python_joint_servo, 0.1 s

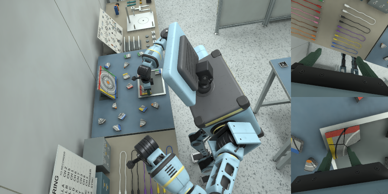R joints 92 82 -81 131 80 -83 56, 350 -366 891, 0 0 -100, -12 -99 0, 48. L joints 143 54 -88 109 115 -108 59, 418 271 1172, -1 0 -100, 0 -100 0, 110. Torso joints 431. Base. Camera 372 616 2158, 1 -59 -80, -97 19 -15
right.servo_j([1.614, 1.428, -1.408, 2.282, 1.394, -1.450, 0.985])
right.gripper.move(0.048)
left.servo_j([2.489, 0.944, -1.530, 1.896, 2.015, -1.892, 1.032])
left.gripper.move(0.110)
torso.move(0.431)
base.move(0.000, 0.000, 0.000)

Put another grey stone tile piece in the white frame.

right.gripper.move(0.058)
